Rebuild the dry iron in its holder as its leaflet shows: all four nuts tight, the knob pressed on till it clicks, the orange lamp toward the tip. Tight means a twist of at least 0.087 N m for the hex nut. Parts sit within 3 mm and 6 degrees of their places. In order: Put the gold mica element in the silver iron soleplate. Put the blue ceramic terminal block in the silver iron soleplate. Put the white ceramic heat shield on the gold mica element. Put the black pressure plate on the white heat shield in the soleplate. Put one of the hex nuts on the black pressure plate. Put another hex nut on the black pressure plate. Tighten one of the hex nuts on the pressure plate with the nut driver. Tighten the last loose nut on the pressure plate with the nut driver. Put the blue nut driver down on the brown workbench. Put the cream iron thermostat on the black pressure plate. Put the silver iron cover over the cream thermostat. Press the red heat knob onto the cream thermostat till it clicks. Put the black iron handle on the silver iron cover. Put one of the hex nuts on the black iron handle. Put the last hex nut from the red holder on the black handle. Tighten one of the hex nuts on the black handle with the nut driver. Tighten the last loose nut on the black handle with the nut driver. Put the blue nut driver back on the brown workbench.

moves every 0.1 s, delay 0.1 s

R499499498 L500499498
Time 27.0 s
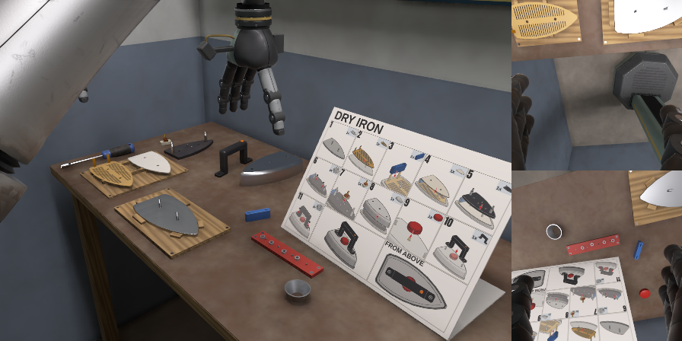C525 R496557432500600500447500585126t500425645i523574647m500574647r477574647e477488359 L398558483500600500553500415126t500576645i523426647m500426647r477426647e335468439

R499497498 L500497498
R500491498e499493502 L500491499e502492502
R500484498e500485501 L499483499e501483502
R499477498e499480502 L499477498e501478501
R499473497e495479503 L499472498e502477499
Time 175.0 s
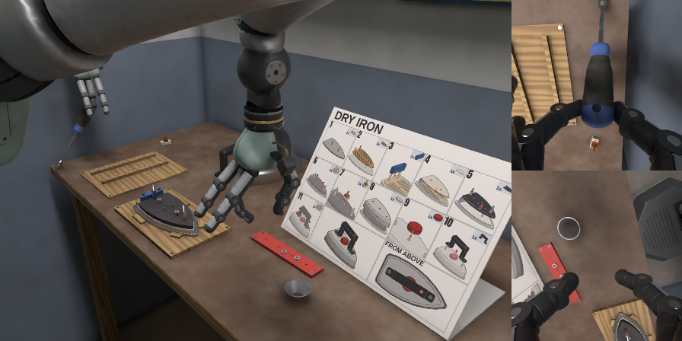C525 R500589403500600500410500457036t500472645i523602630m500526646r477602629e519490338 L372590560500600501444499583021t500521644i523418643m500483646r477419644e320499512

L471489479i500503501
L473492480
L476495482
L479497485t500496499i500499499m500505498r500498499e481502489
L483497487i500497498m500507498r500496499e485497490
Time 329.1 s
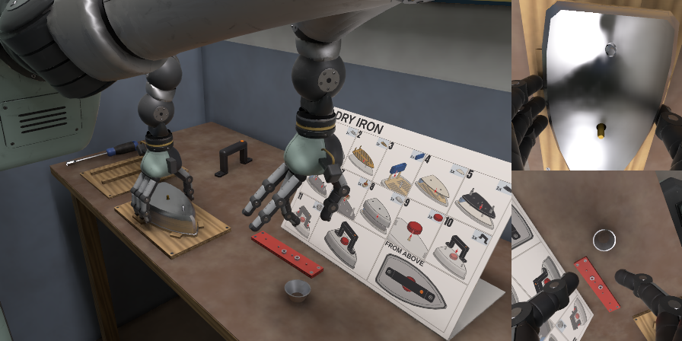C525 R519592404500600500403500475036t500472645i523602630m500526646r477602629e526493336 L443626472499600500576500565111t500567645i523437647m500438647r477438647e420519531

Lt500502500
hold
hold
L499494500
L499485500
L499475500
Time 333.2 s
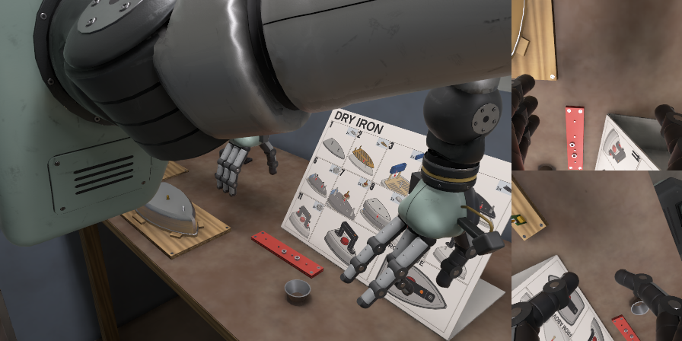C525 R552592362500600500403500475036t500472645i523602630m500526646r477602629e559493294 L495608475500600499577500564120t500570645i523432647m500432647r477432647e433504499

L534499541t500491500i500508500m500508500r500508500
L539499537t500489500i500510500m500510500r500510500e534502486
L542501533i500511500m500510499r500511500e539503482
L543501532t500494500i500511500m500510499r500511500
L542502531t500495500i500511500m500511500r500511500
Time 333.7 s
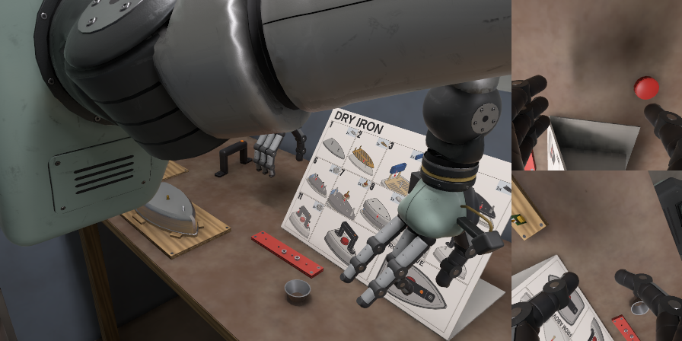C525 R552592362500600500403500475036t500472645i523602630m500526646r477602629e559493294 L516609496500600499577501564096t500558645i523445647m500444647r477445647e446505493

L538507527500499499500t500494500i500511500m500511500r500511500
L531515521t500493500i500512500m500511500r500512500
L518518512t500492500i500505500m500505500r500505500
L506517504t500491500i500505500m500505500r500505500e516516485
L499511501t500490500i500503500m500504500r500503500
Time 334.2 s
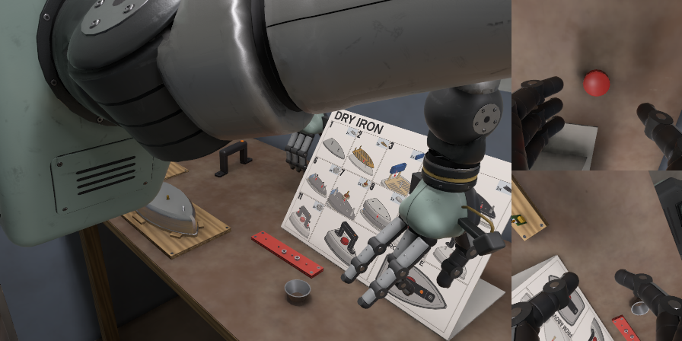C525 R552592362500600500403500475036t500472645i523602630m500526646r477602629e558493294 L533616507500600499576501565075t500550645i523459647m500458647r477459647e468516477

Lt500501500i500501500m500501500r500501500
Lt500494500i500506500m500505500r500506500
L498499499501500500500t500499500i500501500m500501500r500501500
Lt500496500i500501500m500502500
Lt500497500i500501500m500502500r500501500
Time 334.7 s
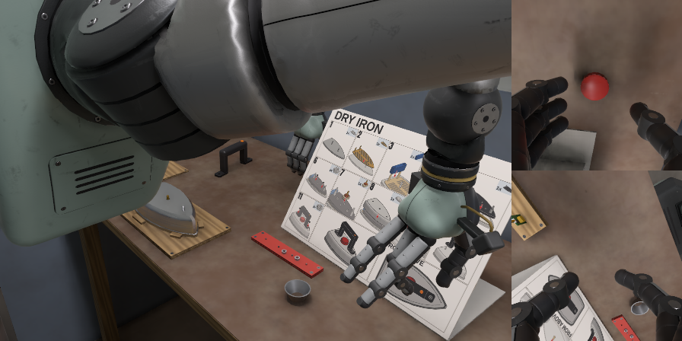C525 R552592362500600500403500475036t500472645i523602630m500526646r477602629e558493294 L533617507500600500576500565064t500544645i523463647m500462647r477463647e469517476

Lt500485498i500507499m500508499r500507499
Lt500499500i500499500m500499500r500499500
L497499500t500497500i500499500m500499500r500499500
L496499499t500504500i500496500m500496500r500496500
L497499499m500498500
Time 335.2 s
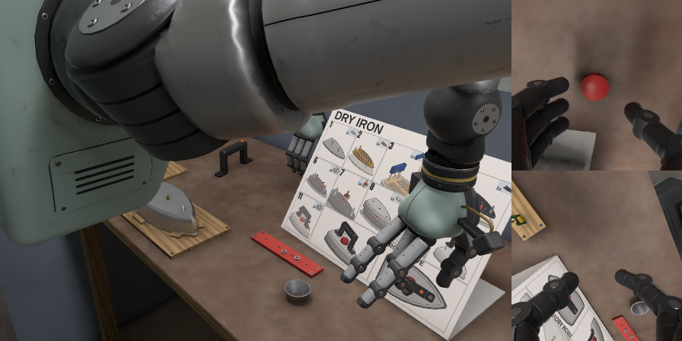C525 R552592362500600500403500475036t500472645i523602630m500526646r477602629e558493294 L533617507500600500576500565056t500538645i523464647m500464646r477464647e469517476

hold
hold
hold
L498508498
L499518497
L500523497
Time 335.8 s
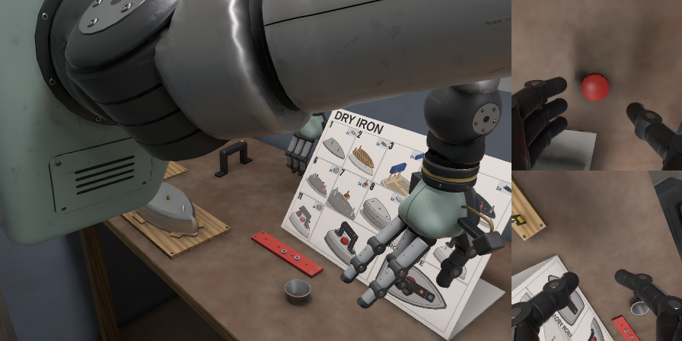C525 R552592362500600500403500475036t500472645i523602630m500526646r477602629e558493294 L533619506500600500576500565060t500540645i523462646m500462646r477462646e469518476

L499522497
L499519497
L498515499
L498511499
L497507499
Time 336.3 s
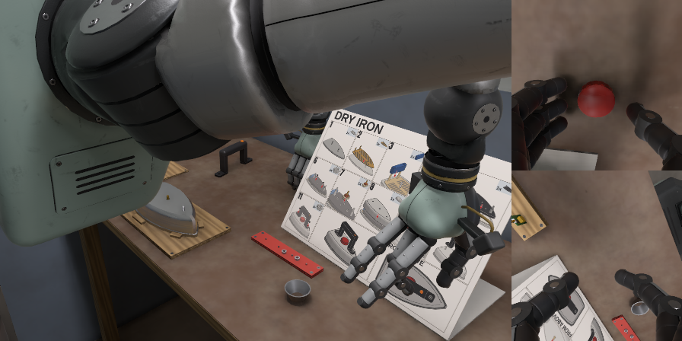C525 R552592362500600500403500475036t500472645i523602630m500526646r477602629e558493294 L534630505500600500576500565060t500540645i523462646m500462646r477462646e472527471

L497503499
hold
hold
Lt500496500i500503500m500503500r500503500
Lt500493500i500507500m500507500r500507500
Lt500490500i500510500m500510500r500510500
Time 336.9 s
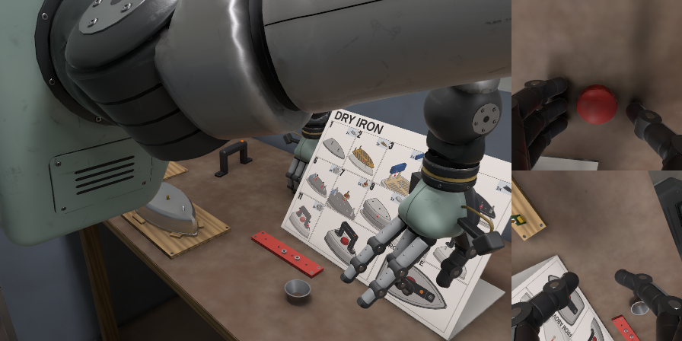C525 R552592362500600500403500475036t500472645i523602630m500526646r477602629e558493294 L534632505500600500576500565058t500539645i523463646m500463646r477463646e472529470

Lt500488500i500512500m500512500r500512500
Lt500488500i500512500m500512500r500512500
Lt500494500i500504500m500503500r500503500
Lt500496499m500502500
Lt500492497i500500499m500505498r500501499
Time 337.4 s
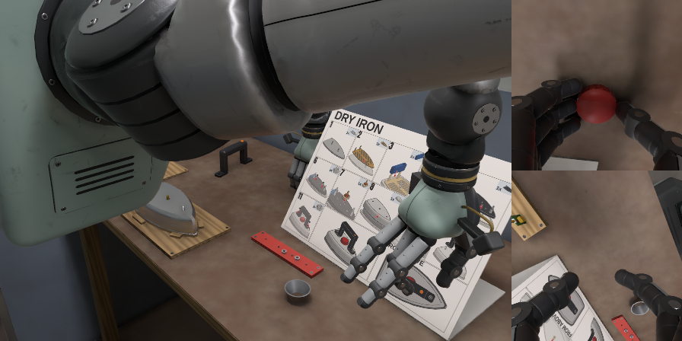C525 R552592362500600500403500475036t500472645i523602630m500526646r477602629e558493294 L534632505500600500576500565038t500528645i523476646m500472647r477476647e472529470

Lt500489496i500503499m500508498r500504499
hold
Lt500489497i500505499m500511498r500505499
Lm500512497
hold
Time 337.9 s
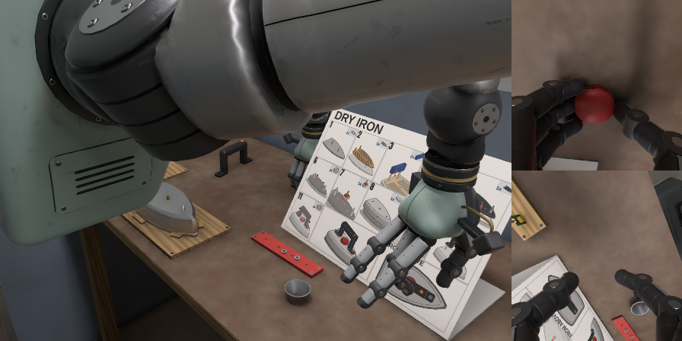C525 R552592362500600500403500475036t500472645i523602630m500526646r477602629e558493294 L534632505500600500576500565036t500525644i523479645m500471647r477480645e472529470

Lm500514497
hold
L498493500
L498482500
L498468501
L496456501
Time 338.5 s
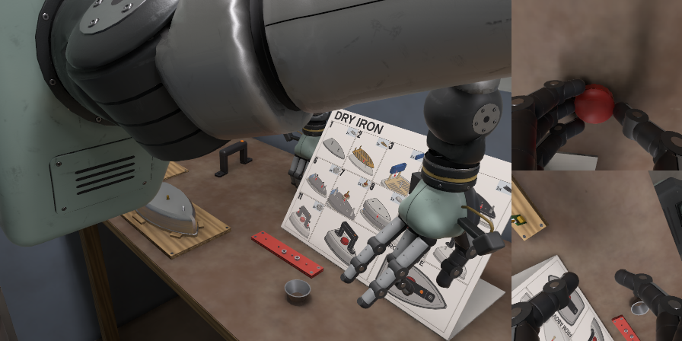C525 R552592362500600500403500475036t500472645i523602630m500526646r477602629e558493294 L534629505500600500576500565036t500525644i523480645m500471647r477481645e472526472

L487454497
L474459491
L462471486
L455484482
L451493480
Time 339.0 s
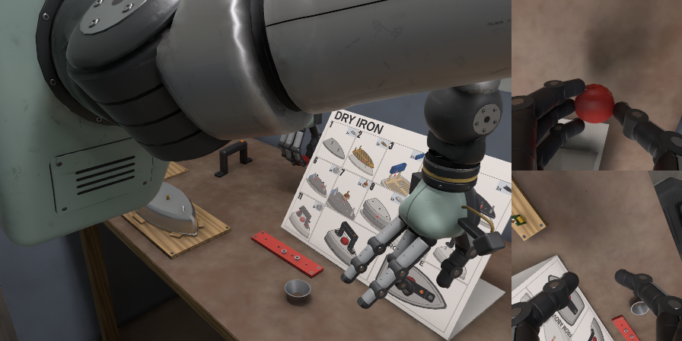C525 R552592362500600500403500475036t500472645i523602630m500526646r477602629e558493294 L524608502501600500576499565036t500525644i523480645m500471647r477481645e456507487

L449497479
L448497478
L448496478
L449496479
L448498480
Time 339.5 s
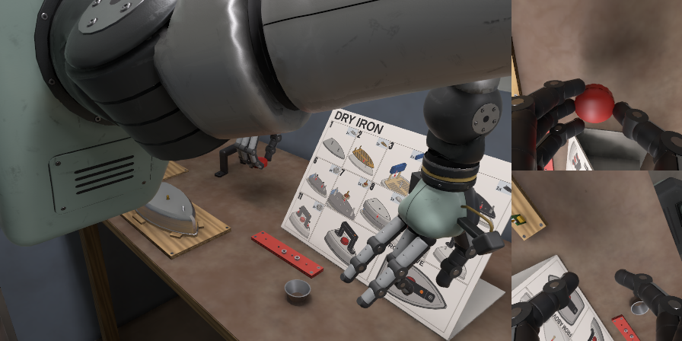C525 R552592362500600500403500475036t500472645i523602630m500526646r477602629e558493294 L497606492501600500576499565036t500525644i523480645m500471647r477481645e430503500

L448498480
L449497479
L449497478e461500501
L449498478499501501500e461501499
L451498480e458504498
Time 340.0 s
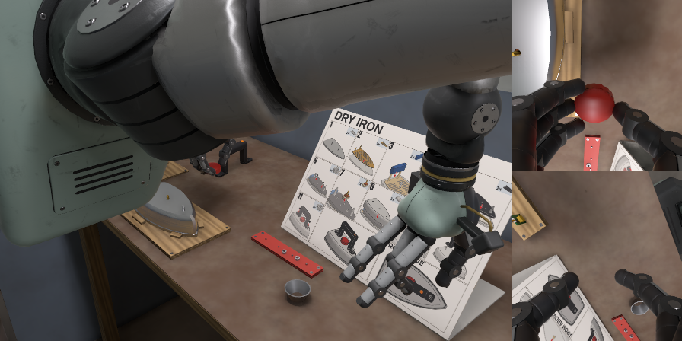C525 R552592362500600500403500475036t500472645i523602630m500526646r477602629e558493294 L469604481501600500576499565036t500525644i523480645m500471647r477481645e405504503

L454498482e459506496
L461498484e465506495
L472498488e477506495
L483498492e487502497
hold
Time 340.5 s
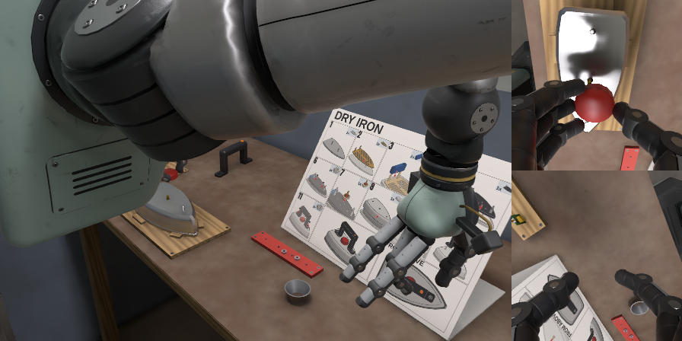C525 R552592362500600500403500475036t500472645i523602630m500526646r477602629e558493294 L446604472500600499577500564036t500525644i523480645m500472647r477481645e385507501

hold
L499500499t500490498i500503500m500514497r500501500
hold
L499503499
L500510500t500489497i500503499m500515496r500501500
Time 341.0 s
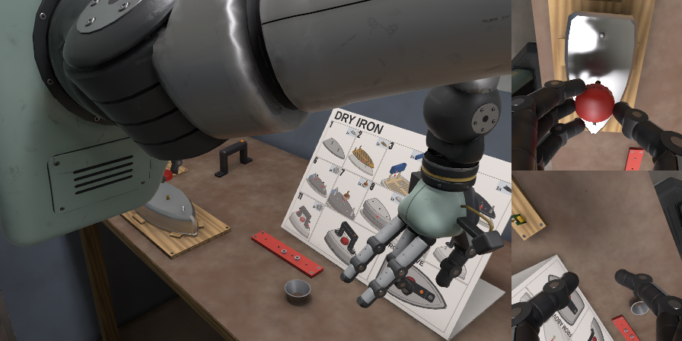C525 R552592362500600500403500475036t500472645i523602630m500526646r477602629e559493294 L445604471500600499577501564036t500525644i523480646m500472647r477482645e383507501

L502516500499500500500
L503519500
L502517500499500501500
L500513499
L499508499
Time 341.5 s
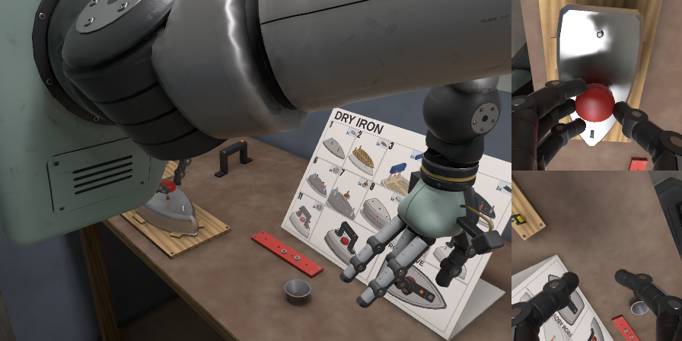C525 R552592362500600500403500475036t500472645i523602630m500526646r477602629e559493294 L446612472499600498577502564036t500525645i523481646m500472647r477483645e387510502

L499503499
hold
hold
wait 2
L500499499
L502499499
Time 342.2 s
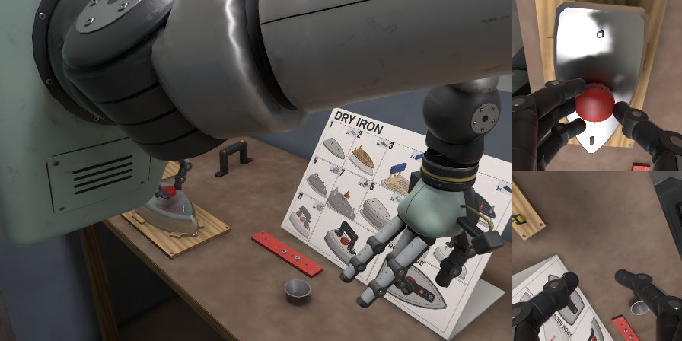C525 R552592362500600500403500475036t500472645i523602630m500526646r477602629e559493294 L446614471499600498577502564036t500525645i523481646m500472647r477483645e388511502

hold
hold
hold
L497500500501500499500
L496501500
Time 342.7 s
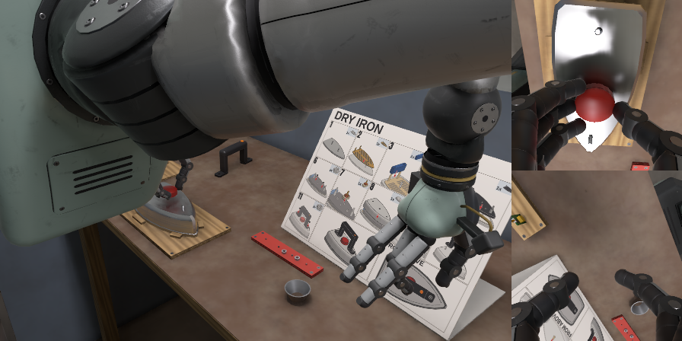C525 R552592362500600500403500475036t500472645i523602630m500526646r477602629e559493294 L446614471499600498577502564036t500525645i523481646m500472647r477483645e388511502

L497501500501500499500
hold
L499500500
hold
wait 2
L499501499
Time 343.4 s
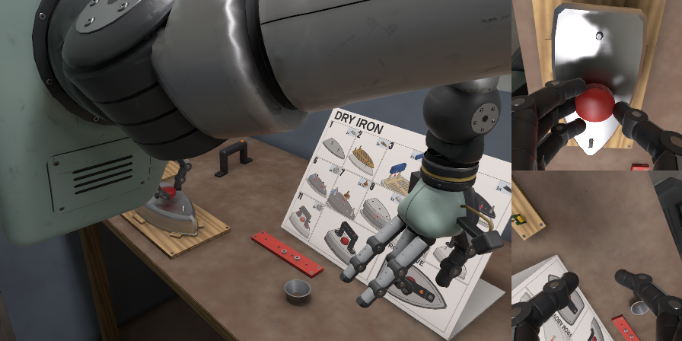C525 R552592362500600500403500475036t500472645i523602630m500526646r477602629e559493294 L446615472500600499577501564036t500525645i523481646m500472647r477483645e387511502

L499503499
L499504499
L500505499
L499506499
L499505499
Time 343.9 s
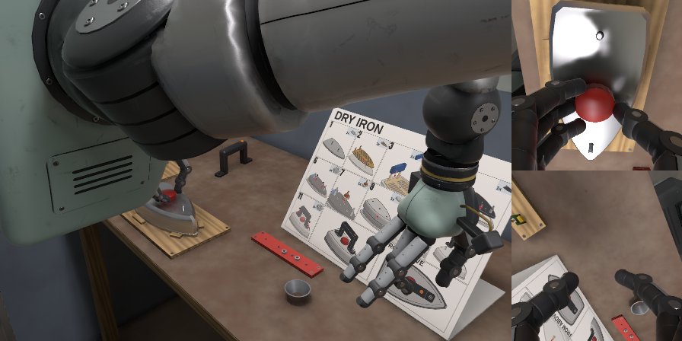C525 R552592362500600500403500475036t500472645i523602630m500526646r477602629e559493294 L446617472500600499577501564036t500525645i523481646m500472647r477483645e387512502

L499503499
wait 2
L499503500
hold
L498503500
hold
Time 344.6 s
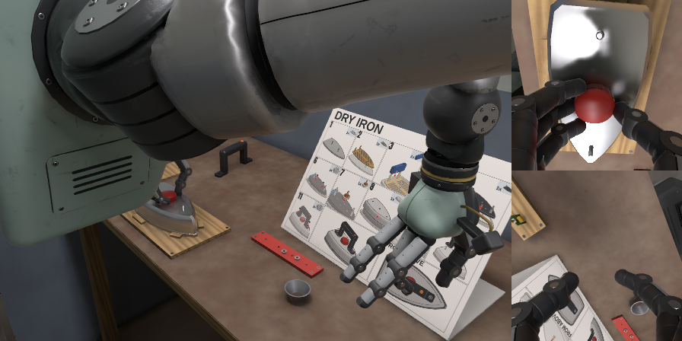C525 R552592362500600500403500475036t500472645i523602630m500526646r477602629e559493294 L446618472500600499577500564036t500525645i523480645m500472647r477483645e388513502

hold
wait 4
L499500500
L499498500t500492498m500512497
Lt500497500i500501500m500504500
Lt500501500i500499500m500499500
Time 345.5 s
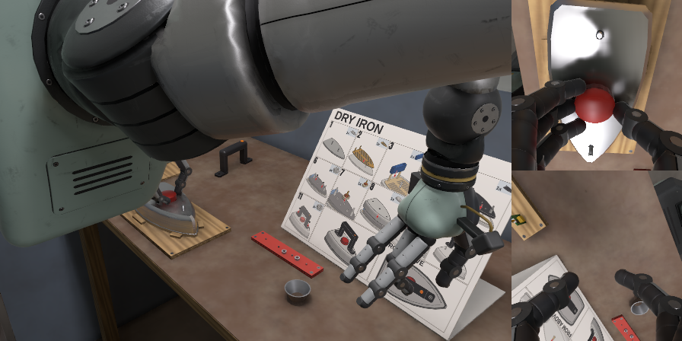C525 R552592362500600500403500475036t500472645i523602630m500526646r477602629e559493294 L446618472500600499577501564036t500525645i523480645m500472647r477483645e388513502

L499499499r500499500
Li500499500r500498500
Lt500501500i500499500m500499500
Lt500503500i500497500m500497500r500496500
Lt500507500i500490500m500493500r500490501
Lt500511500i500487501m500491500r500485502
Lt500511500i500487501m500491500r500485501
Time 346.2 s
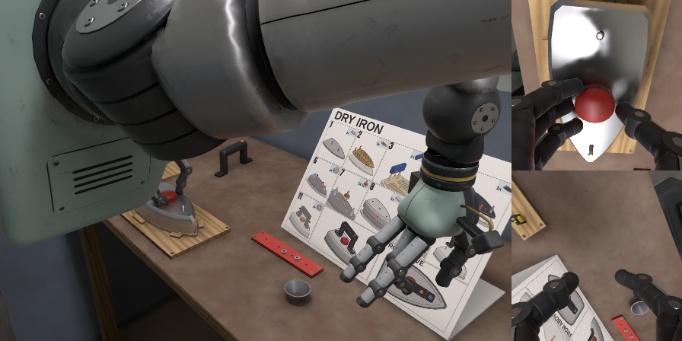C525 R552592362500600500403500475036t500472645i523602630m500526646r477602629e559493294 L446618472500600499577501564044t500529645i523476646m500468647r477478645e387513502

Lt500507500i500491501m500495500r500489501
Lt500504500i500495500m500498500r500494500
Lm500501500
Lm500502500
L499498500
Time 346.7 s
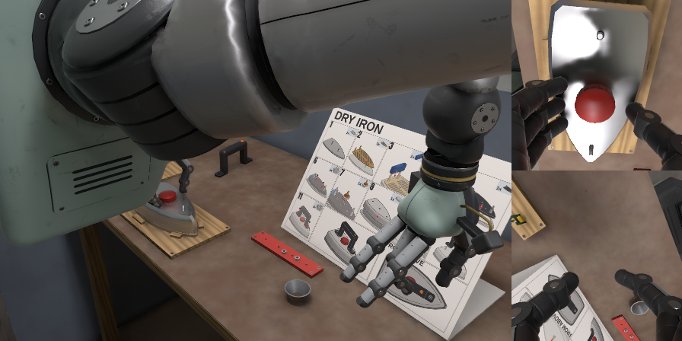C525 R552592362500600500403500475036t500472645i523602630m500526646r477602629e559493294 L446618472500600499577501564061t500539645i523463647m500460647r477463647e387513502

L499492499
L500485499
L500478499e498487499
L499474499501500500500e499486498
L499478499
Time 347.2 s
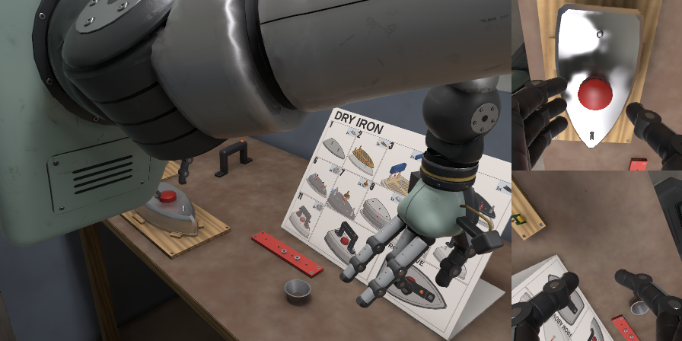C525 R552592362500600500403500475036t500472645i523602630m500526646r477602629e559493294 L446610472500600499577500564060t500539645i523462647m500462647r477462647e386510502

L499485498
L499492499
hold
hold
hold
L502495505500496500500t500498500i500502500m500502500r500502500
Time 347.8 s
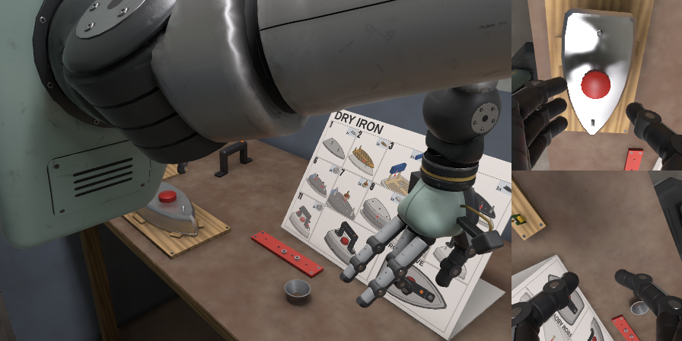C525 R552592362500600500403500475036t500472645i523602630m500526646r477602629e558493294 L445605471500600500577500564060t500539645i523462647m500462647r477462647e385507501

L506492513500490500500t500495500i500505500m500505500r500505500
L511494527500480500500
L516497541500471500500t500492499
L519499548500465500500t500499500i500501500r500501500
L519501549500464500500
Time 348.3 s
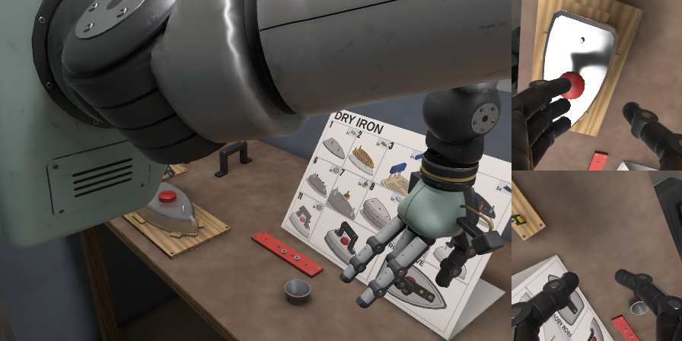C525 R552592362500600500403500475036t500472645i523602630m500526646r477602629e558493294 L451602483500600500555500583051t500535645i523467647m500466647r477466647e385506501

L520500548500464500500t500501500e517496504
L521498548501464500500e523494504
L522498548501465500500
L522499547501465500500
L521498548501464500500
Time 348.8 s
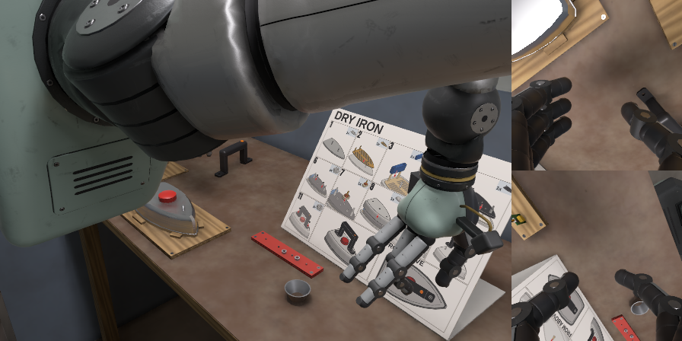C525 R552592362500600500403500475036t500472645i523602630m500526646r477602629e559493294 L463603510500600499490501599050t500534645i523467647m500466647r477467647e395505503

L520498548501464500500
L519499546501466500500
L518500542501469500500
L514499532501476499500
L509499522501484499500
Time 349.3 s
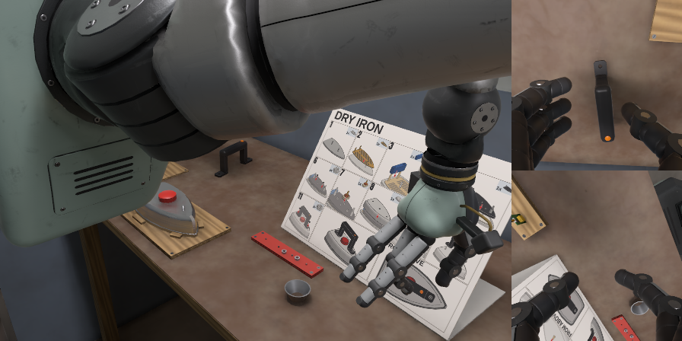C525 R552592362500600500403500475036t500472645i523602630m500526646r477602629e558493294 L475603535500600499431500573050t500534645i523467647m500466647r477467647e413507503

L503499511501492500500
hold
hold
hold
L501509500e508501499
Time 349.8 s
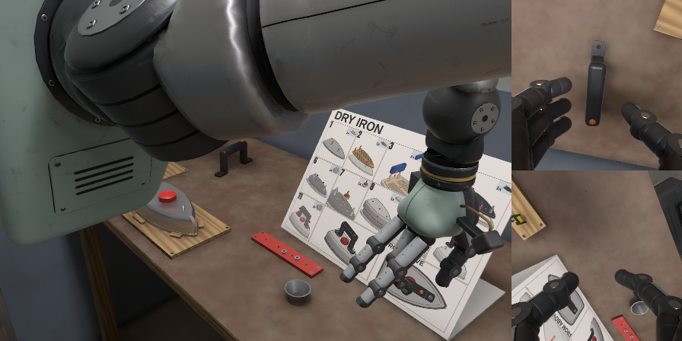C525 R552592362500600500403500475036t500472645i523602630m500526646r477602629e558493294 L477603541500600500421500561050t500534645i523467647m500466647r477467647e418509503

L501520500e510507499
L501525500
L500526499
L499521499
L499517499501500499500
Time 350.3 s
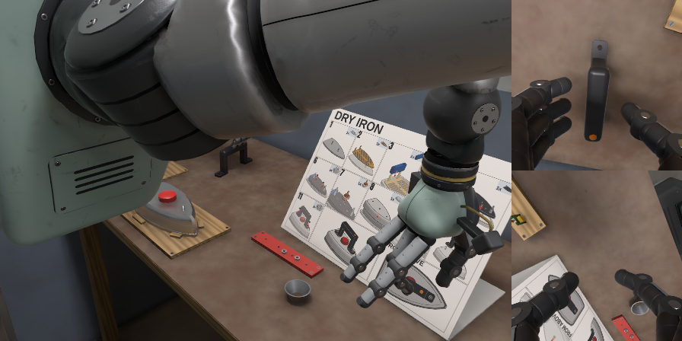C525 R552592362500600500403500475036t500472645i523602630m500526646r477602629e558493294 L478613542500600500421500562050t500534645i523467647m500466647r477467647e422513502

L499511499
L498507499
L498503499
hold
L500499499
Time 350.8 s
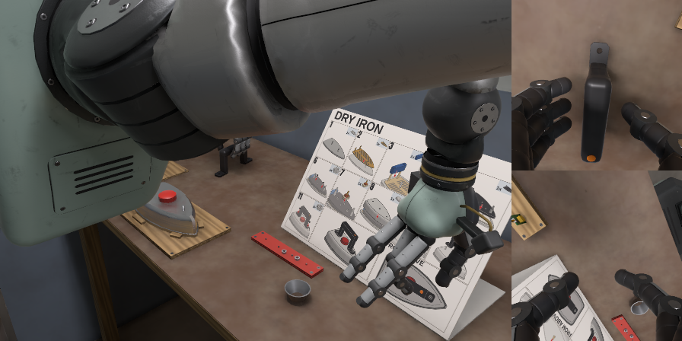C525 R552592362500600500403500475036t500472645i523602630m500526646r477602629e558493294 L478619542500600500421500561050t500534645i523467647m500466647r477467647e422516502

Lt500497500i500503500m500504500r500504500
Lt500493500i500507500m500507500r500507500
Lt500490500i500510500m500510500r500510500
Lt500488500i500512500m500512500r500511500
Lt500488500i500512500m500512500r500512500
Lt500488500i500512500m500512500r500512500
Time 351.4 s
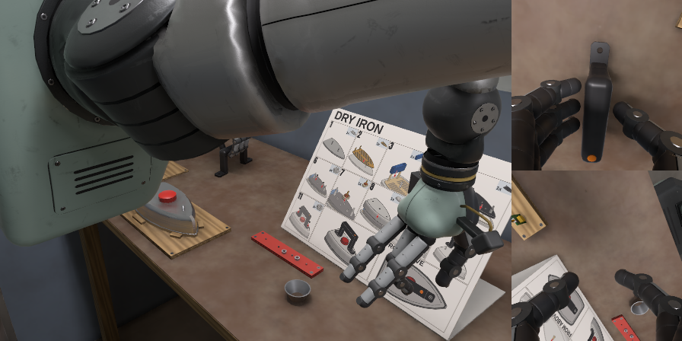C525 R552592362500600500403500475036t500472645i523602630m500526646r477602629e558493294 L478619542501600500421500561029t500524645i523478647m500477647r477477647e422516502

Lt500497499i500501499m500502499r500501499
Lt500491496i500503498m500504498r500503498
Lt500482492i500507496m500507496r500507496
Lt500480491i500509496m500510496r500510496
Lt500480492i500511497m500512496r500512497
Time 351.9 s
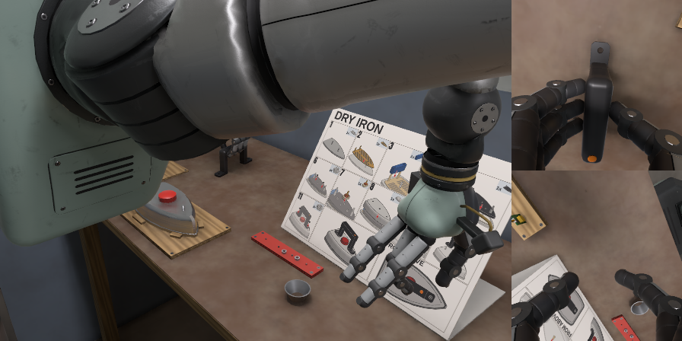C525 R552592362500600500403500475036t500472645i523602630m500526646r477602629e558493294 L478619542500600500421500562021t500520644i523481646m500481647r477481646e422516502

hold
Lr500511497
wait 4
L499498498
hold
hold
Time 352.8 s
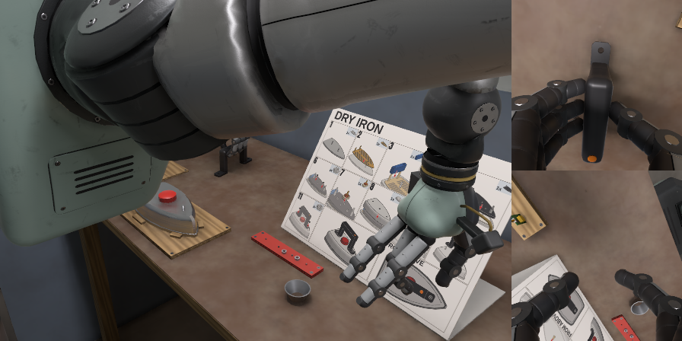C525 R552592362500600500403500475036t500472645i523602630m500526646r477602629e558493294 L478619542501600500421500562021t500520644i523482646m500481647r477481647e422516502

hold
L499488500
L499476499
L498463499
L498455497500501500500
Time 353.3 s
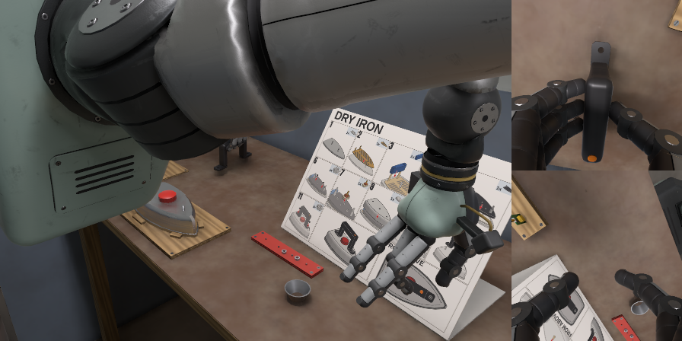C525 R552592362500600500403500475036t500472645i523602630m500526646r477602629e558493294 L478612542500600501421500562021t500520644i523482646m500481647r477481647e420514503

L495457489500506500500
L490465480500512500500e482476500
L483481469500522500500e474477499
L479493460500532500500
L476499454499536501500
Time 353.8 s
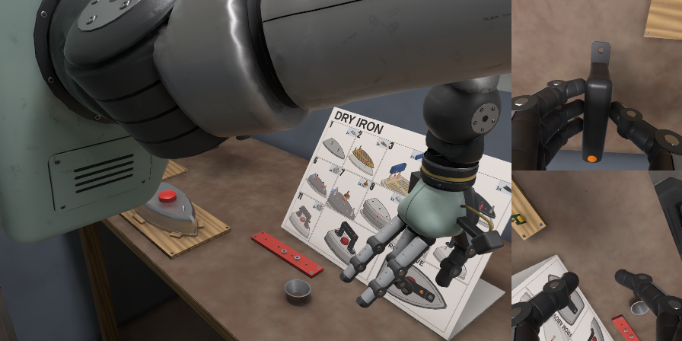C525 R552592362500600500403500475036t500472645i523602630m500526646r477602629e559493294 L472596531501600501439500580021t500520644i523482646m500481647r477481647e409501503

L476499453499536500500
L476499453500535500500
L477498454500534500500
L477498454499535500500e477498495
L476500453499535501500
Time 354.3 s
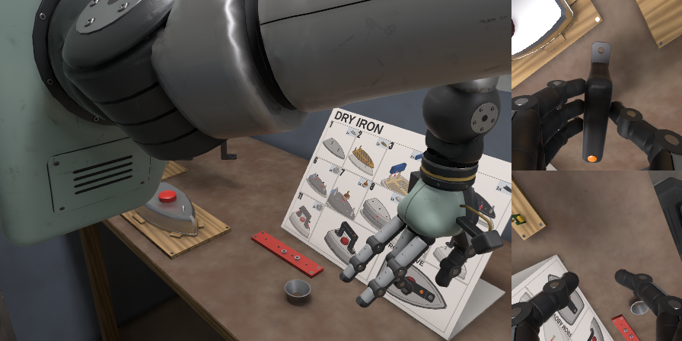C525 R552592362500600500403500475036t500472645i523602630m500526646r477602629e558493294 L459595507501600500503500600021t500520644i523482646m500481647r477481647e390501502

L475500453500534501500
L476500454499534500500
L477500456499533500500
L479500459500530500500
L484499469500522500500
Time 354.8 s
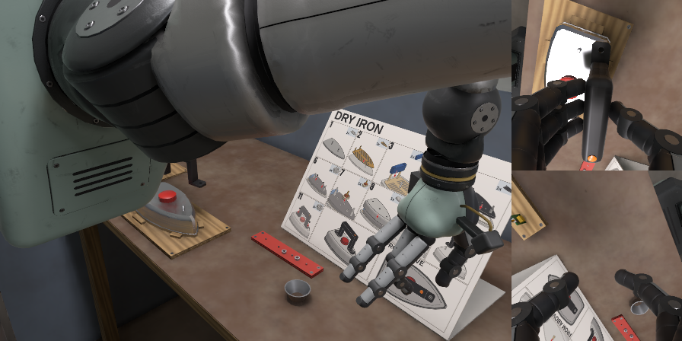C525 R552592362500600500403500475036t500472645i523602630m500526646r477602629e558493294 L446596482501600500562500578021t500520644i523482646m500481647r477481647e379503499

L489499479499515500500
L495499490499508500500i500511496r500512496
hold
hold
L499499499
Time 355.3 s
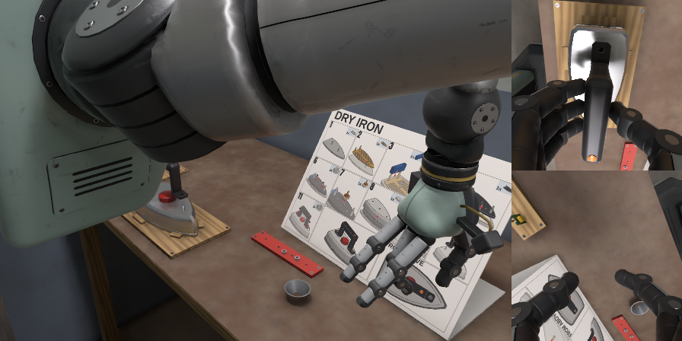C525 R552592362500600500403500475036t500472645i523602630m500526646r477602629e558493294 L442596475501600499577500564021t500520644i523482646m500481646r477481647e376504498

hold
L499502499500499501500
L500508500499498502500e510496503
L500511500
L499509500
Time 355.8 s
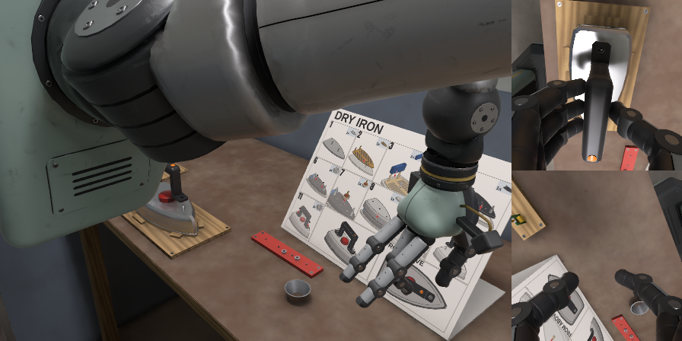C525 R552592362500600500403500475036t500472645i523602630m500526646r477602629e558493294 L442598475499600498575502566021t500520644i523482646m500481646r477481647e378504499

L499505499
hold
hold
L499499499
hold
L499500499
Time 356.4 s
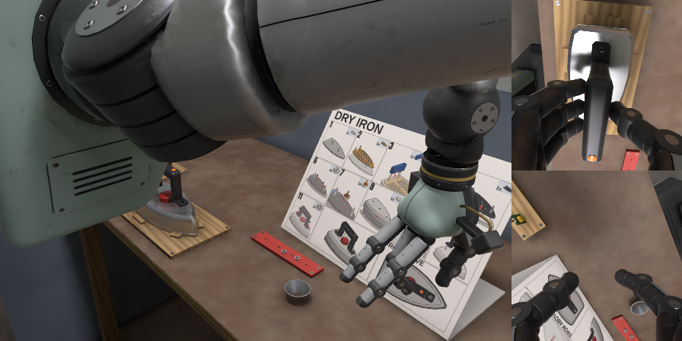C525 R552592362500600500403500475036t500472645i523602630m500526646r477602629e558493294 L442600475499600498575502566021t500520644i523482646m500482646r477481647e379504499

L499501499
L500501499
L500502499
L500502499
L500502499
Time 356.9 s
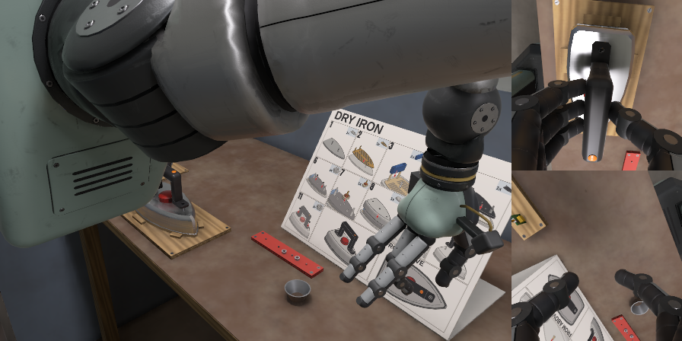C525 R552592362500600500403500475036t500472645i523602630m500526646r477602629e559493294 L442602475499600498575502566018t500518644i523483646m500483646r477482646e379505500

hold
L499500500
hold
hold
hold
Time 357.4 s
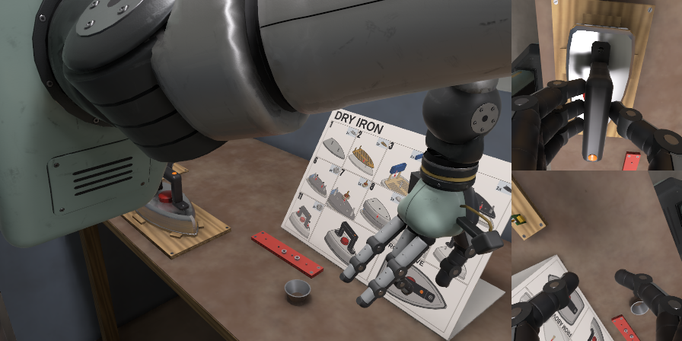C525 R552592362500600500403500475036t500472645i523602630m500526646r477602629e559493294 L442602475499600498575502566020t500520645i523482646m500482647r477482647e379505500

L500501499
L500504499
L500504499t500480491r500513495
L499502499
L499501499
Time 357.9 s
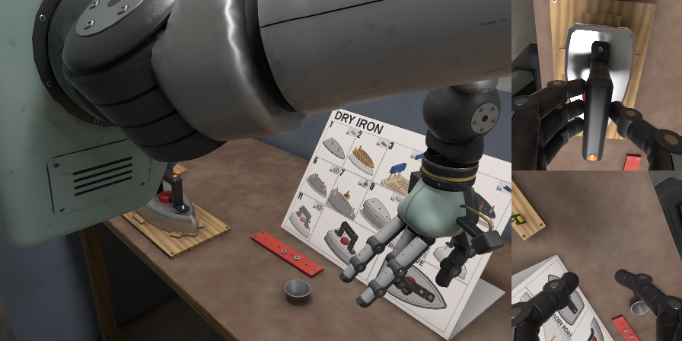C525 R552592362500600500403500475036t500472645i523602630m500526646r477602629e559493294 L442604475499600498575502566020t500520645i523482646m500482647r477482647e380505500

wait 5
L500500499
hold
hold
Lt500484494i500508498m500508498r500510497
Lt500495498i500503499m500503499r500503499
Lt500501500i500499500m500499500r500499500
hold
Lt500501500i500499500
